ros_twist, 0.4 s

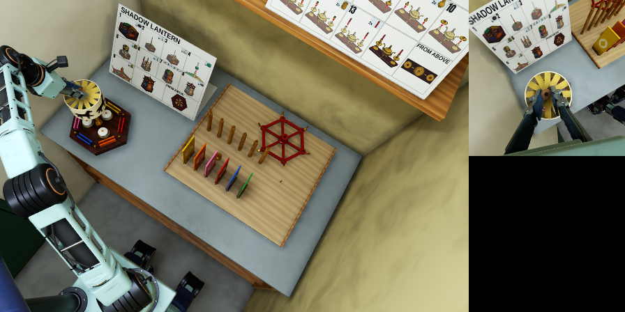R 437 505 288, 40 -13 -91, -27 -96 2, 20. Base. Camera 153 -121 1321, 34 8 -93, 52 -84 12

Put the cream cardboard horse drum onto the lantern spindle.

twist: {linear: {x: 0.000, y: 0.001, z: -0.032}, angular: {x: 0.00, y: 0.00, z: 0.00}}
gripper: {position: 0.000}
cmd_vel: {linear: {x: 0.000, y: 0.000}, angular: {z: 0.000}}
